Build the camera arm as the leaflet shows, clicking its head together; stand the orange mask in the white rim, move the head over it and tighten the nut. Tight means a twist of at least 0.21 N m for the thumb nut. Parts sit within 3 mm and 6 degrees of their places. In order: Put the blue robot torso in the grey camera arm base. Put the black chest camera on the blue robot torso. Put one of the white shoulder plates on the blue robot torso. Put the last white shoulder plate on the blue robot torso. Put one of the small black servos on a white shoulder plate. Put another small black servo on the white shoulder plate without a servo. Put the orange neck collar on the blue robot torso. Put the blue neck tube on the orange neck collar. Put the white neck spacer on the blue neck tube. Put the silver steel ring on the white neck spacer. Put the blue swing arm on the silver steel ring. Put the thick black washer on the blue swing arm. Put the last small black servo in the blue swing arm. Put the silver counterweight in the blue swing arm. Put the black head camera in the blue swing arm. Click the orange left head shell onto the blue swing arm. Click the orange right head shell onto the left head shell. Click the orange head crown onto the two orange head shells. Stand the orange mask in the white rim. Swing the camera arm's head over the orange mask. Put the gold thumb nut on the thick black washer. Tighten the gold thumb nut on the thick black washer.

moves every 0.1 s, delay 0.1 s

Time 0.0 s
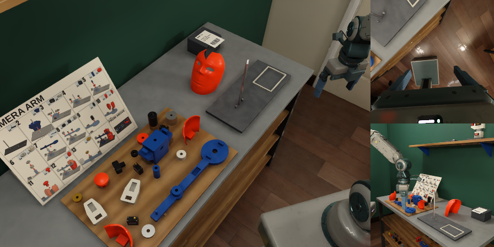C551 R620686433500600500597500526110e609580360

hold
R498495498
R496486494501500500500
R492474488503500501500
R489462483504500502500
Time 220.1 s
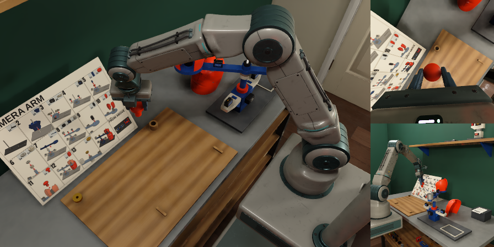C551 R463686420501597526600500493044e541599386

R529471539500502500500
R530471539500502500500
R530471539500502500500
R528471540501502500500
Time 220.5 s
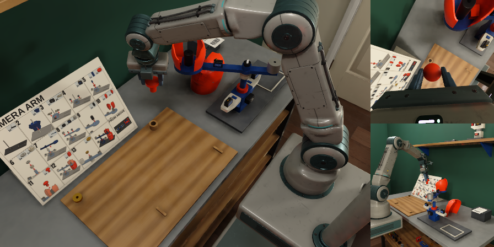C551 R475674436502597526600500491044e551594389

R528471540501502500500
R529471539500502499500
R529471539500502499500
R529471539500502500500
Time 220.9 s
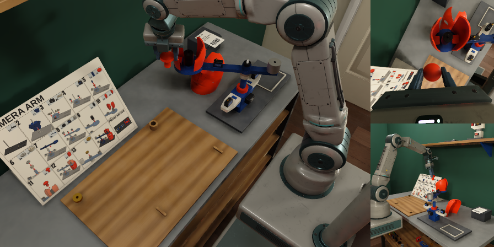C551 R487663452503597526599500488044e558591392

R529471539500502500500
R529474538500502500500
R525490534
R520506527
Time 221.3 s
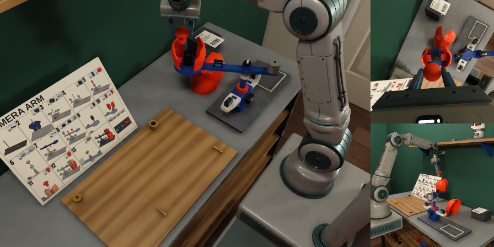C551 R499652467504597526599500485044e563590395

R511517515501501500500
R504519506
R500513500
hold
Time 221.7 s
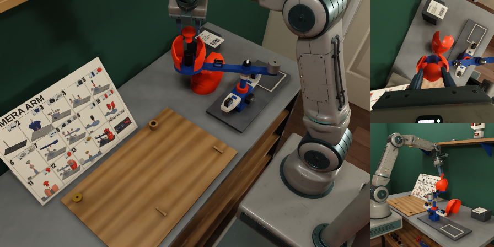C551 R503658473504596526599500484044e564590397

hold
hold
R500504500500500499500
R500509500
R499514499
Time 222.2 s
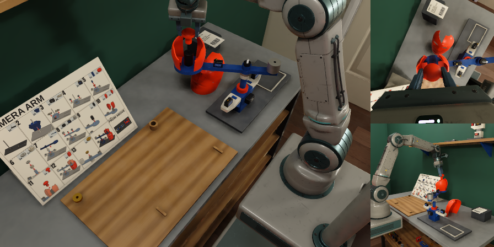C551 R503659473504596526599500484044e563590397

R499515499
R500512500
R501509500
R501507500
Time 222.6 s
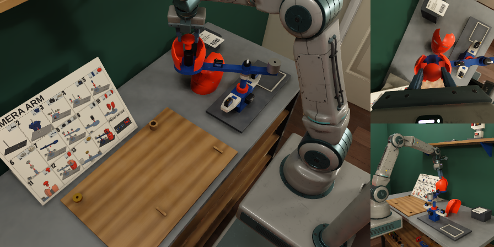C551 R503664473505596526599499484044e562591398

R500507500
R500508500
R500508500500500499500
R500506500
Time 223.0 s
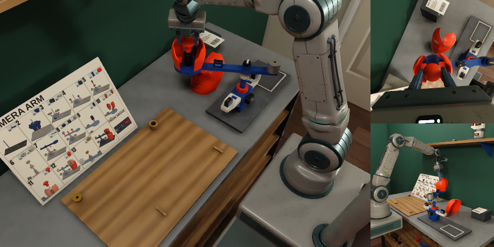C551 R503667473505596526599499484044e562591398

R499505500499500498500
R499505500
R499506500
hold
